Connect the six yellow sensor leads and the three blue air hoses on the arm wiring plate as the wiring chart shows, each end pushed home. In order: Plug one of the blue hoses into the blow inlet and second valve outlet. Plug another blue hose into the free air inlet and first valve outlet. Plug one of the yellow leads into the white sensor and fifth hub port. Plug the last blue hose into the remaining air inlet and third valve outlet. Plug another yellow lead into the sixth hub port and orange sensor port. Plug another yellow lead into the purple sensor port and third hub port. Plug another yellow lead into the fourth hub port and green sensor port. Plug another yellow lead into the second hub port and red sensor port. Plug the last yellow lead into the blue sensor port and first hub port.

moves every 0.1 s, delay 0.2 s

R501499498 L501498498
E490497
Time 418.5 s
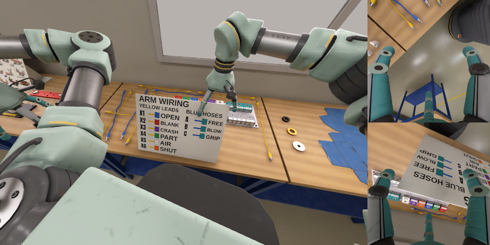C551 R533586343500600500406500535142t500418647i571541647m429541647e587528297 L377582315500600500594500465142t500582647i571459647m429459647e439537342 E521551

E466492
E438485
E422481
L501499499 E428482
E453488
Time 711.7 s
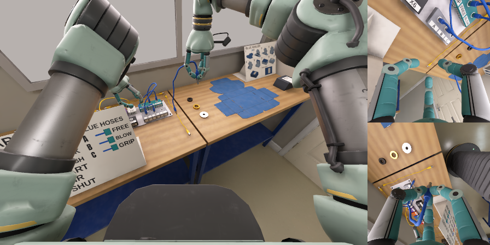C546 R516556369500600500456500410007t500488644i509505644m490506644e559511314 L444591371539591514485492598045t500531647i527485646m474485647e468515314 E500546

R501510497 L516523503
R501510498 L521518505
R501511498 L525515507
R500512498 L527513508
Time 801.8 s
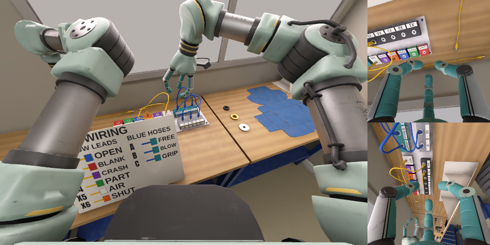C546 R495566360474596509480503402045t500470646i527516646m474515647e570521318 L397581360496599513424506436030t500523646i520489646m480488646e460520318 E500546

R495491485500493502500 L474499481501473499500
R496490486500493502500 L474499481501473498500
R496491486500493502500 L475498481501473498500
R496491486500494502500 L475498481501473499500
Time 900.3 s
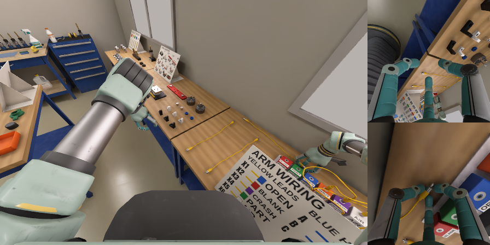C546 R671668327500600500416500446020t500482647i516510647m486509646e634574276 L454632373539591513488491599045t500531646i526485647m474485647e468538321 E500546

Rt500509496i490493495m509494495
Rt500517491i478487487m518488487
Rt500524486i472483480m524485480
Ri476483482m518486485
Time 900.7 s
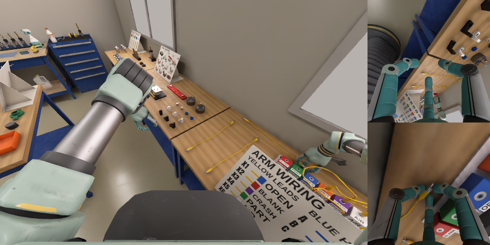C546 R671668327501600501416501446012t500483646i513509645m492507644e634574276 L454632373539591513488491599045t500531646i526485647m474485647e468538321 E500546

R496496498t500522488i482486486m518486486
R495492499m518486485
R494482501
R495473502e505481500
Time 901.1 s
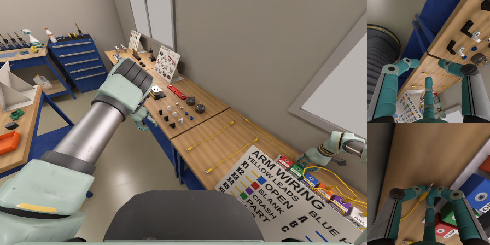C546 R670667327500600500416500446006t500484646i506507643m495507642e634574275 L453632373539591513488491599045t500531646i526485647m474485647e467538321 E500546

R494466503
R494464503
R495468503
R496475502
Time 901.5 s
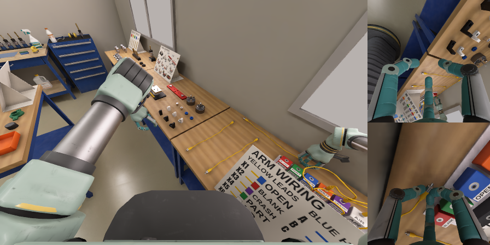C546 R669659328500600500416501446006t500484646i506507643m495507642e636567273 L453632373539591513488491599045t500531646i526485647m474485647e467538321 E500546

hold
hold
R498495499
hold
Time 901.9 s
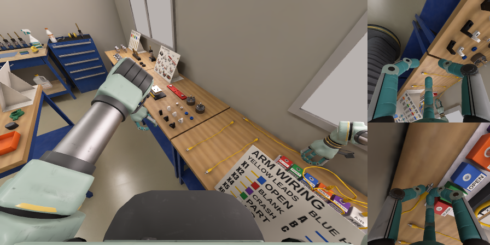C546 R668654329500600500416500446006t500484646i506507643m495507642e637563272 L453632373539591513487491599045t500531646i526485647m474485647e467538321 E500546

hold
hold
R492496500
R485493501501499501500
R472488504502499502500
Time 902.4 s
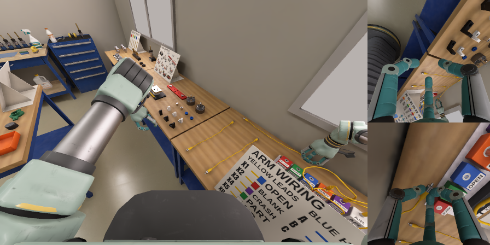C546 R668653329500600500416500446006t500484646i506507643m495507642e638563272 L453632373539591513488491599045t500531646i526485647m474485647e467538321 E500546

R461483506503498504500
R448478509504498505500
R438474511504497505500
R432472512505497506500
